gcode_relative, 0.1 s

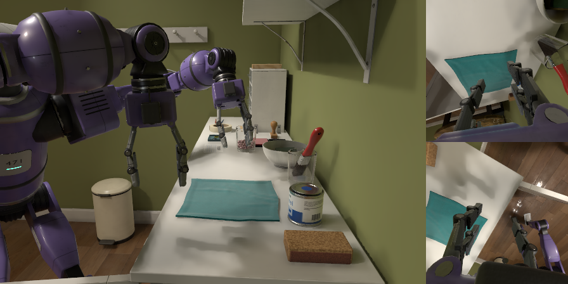R 538 187 127, 4 3 -100, -51 -86 -4, 77. L 439 500 129, 45 -18 -88, 59 80 13, 57. Camera 1061 -112 348, -74 62 -25, 65 76 -1

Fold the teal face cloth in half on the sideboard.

T1 G91 G1 X-8.2 Y14.1 Z-8.3 A0.1 B-0.5 C-2.9 S68.0
T2 G91 G1 X-14.6 Y-18.0 Z-8.7 A3.0 B4.6 C-0.9 S57.2
